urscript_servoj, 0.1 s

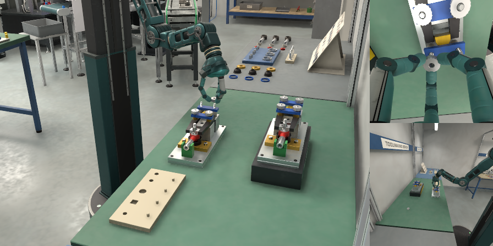R joints 2 25 85 -9 -71 -166, 583 -34 152, 0 0 -100, -96 27 0, 20, tips 0 -18 151, 16 9 151, -16 9 151. Torso joints 838. Base. Camera 1481 -1060 699, -65 63 -43, 70 71 -2
servoj([0.0321, 0.4374, 1.4758, -0.1644, -1.2346, -2.9003])
rq_move(220)
set_thumb([0.000, -0.018, 0.151])
set_index([0.016, 0.009, 0.151])
set_middle([-0.016, 0.009, 0.151])
set_torso([0.838])
set_base([0.000, 0.000, 0.0000])

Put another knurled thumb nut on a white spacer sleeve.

servoj([0.0300, 0.4324, 1.4782, -0.1688, -1.2279, -2.8950])
rq_move(245)
set_thumb([0.000, -0.003, 0.144])
set_index([-0.002, -0.001, 0.140])
set_middle([0.003, -0.002, 0.140])
set_base([0.000, 0.000, -0.0002])
